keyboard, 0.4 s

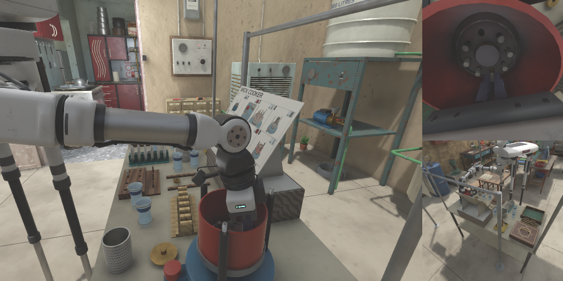R 88 335 352, 25 97 -3, 13 0 99, 9. Base. Camera 471, 1 35 94, 100 -2 0

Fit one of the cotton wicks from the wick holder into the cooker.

> f14 x9
